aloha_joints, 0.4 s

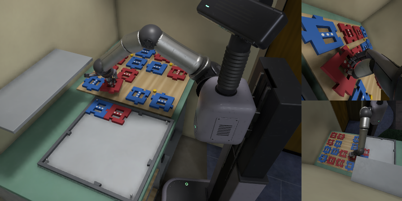R joints 127 4 -10 81 -41 -54 108, 515 -348 875, -10 1 -99, -4 -100 0, 11, tips 13 28 104, 19 52 105, 4 51 104, -9 36 47. Torso joints 713. Base. Camera 236 582 1655, 6 -72 -69, -100 -9 0
[2.211, 0.075, -0.181, 1.416, -0.715, -0.948, 1.881, 0.13, 0.013, 0.028, 0.104, 0.019, 0.052, 0.105, 0.004, 0.051, 0.104, -0.009, 0.036, 0.047, 0.713, 0.000, 0.000, 0.000]

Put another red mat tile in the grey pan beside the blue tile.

[2.246, 0.072, -0.159, 1.472, -0.860, -0.748, 1.709, 0.00, 0.014, 0.046, 0.097, 0.018, 0.042, 0.102, 0.004, 0.043, 0.101, -0.009, 0.036, 0.047, 0.713, 0.000, 0.000, 0.000]
